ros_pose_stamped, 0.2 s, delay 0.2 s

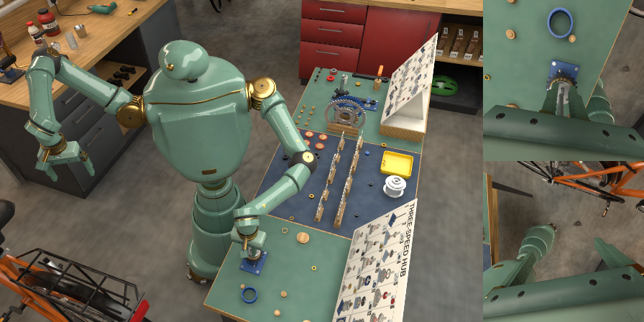R 306 -419 1269, 0 0 -100, 0 -100 0, 110. L 503 115 961, 0 0 -100, -49 -87 0, 20. Base. Camera 1166 89 2143, -68 3 -73, 13 99 -8
right_pose: {position: {x: 0.3056, y: -0.4194, z: 1.2691}, orientation: {x: -1.000, y: -0.001, z: -0.002, w: 0.000}}
right_gripper: {position: 0.1100}
left_pose: {position: {x: 0.5032, y: 0.1146, z: 0.9613}, orientation: {x: -0.967, y: 0.253, z: 0.001, w: 0.002}}
left_gripper: {position: 0.0197}
base: {forward: 0.0000, left: 0.0000, turn_left: 0.000}

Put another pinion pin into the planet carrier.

right_pose: {position: {x: 0.3059, y: -0.4195, z: 1.2691}, orientation: {x: -1.000, y: -0.001, z: -0.001, w: 0.000}}
left_pose: {position: {x: 0.5029, y: 0.1149, z: 0.9680}, orientation: {x: -0.967, y: 0.253, z: 0.000, w: 0.001}}
left_gripper: {position: 0.0156}
